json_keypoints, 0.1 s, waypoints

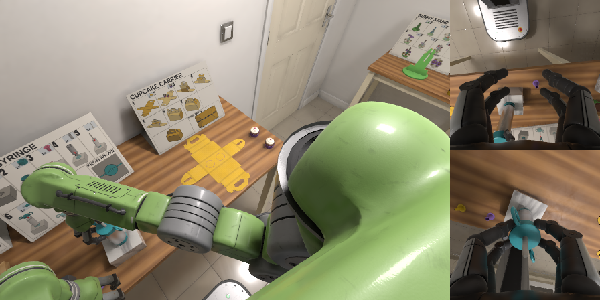R 487 70 178, 0 0 -100, 32 -95 0, 28, tips 19 -22 145, 18 22 145, -18 26 146, -18 -26 146. L 311 157 180, 0 0 -100, 14 99 0, 56, tips 19 36 147, 18 -36 146, -18 -35 147, -18 36 147. Base. Camera 88 -49 821, 46 -42 -79, -67 -74 0
{"right": {"points": [487.2, 70.0, 298.2, 479.4, 93.0, 178.2, 494.7, 47.5, 178.1], "thumb": [19.3, -21.9, 144.7], "index": [18.4, 22.2, 144.9], "middle": [-18.4, 26.0, 145.7], "ring": [-18.4, -26.2, 145.6]}, "left": {"points": [310.8, 156.8, 300.3, 316.7, 194.2, 180.3, 306.0, 119.2, 180.3], "thumb": [18.9, 35.8, 146.5], "index": [18.4, -36.0, 146.4], "middle": [-18.4, -35.4, 146.6], "ring": [-18.4, 35.7, 146.5]}, "base": [0.0, 0.0, 0.000]}

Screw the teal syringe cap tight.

{"right": {"points": [487.2, 70.4, 301.4, 478.9, 94.4, 181.4, 495.4, 46.3, 181.4], "thumb": [19.5, -23.7, 144.6], "index": [18.4, 24.0, 145.4], "middle": [-18.4, 27.1, 145.8], "ring": [-18.4, -28.1, 145.8]}, "left": {"points": [311.2, 156.9, 300.1, 317.2, 194.3, 180.2, 306.5, 119.5, 180.1], "thumb": [19.0, 35.6, 146.7], "index": [18.4, -36.1, 146.3], "middle": [-18.4, -36.0, 146.1], "ring": [-18.4, 35.5, 146.2]}, "base": [0.0, -0.2, 0.000]}
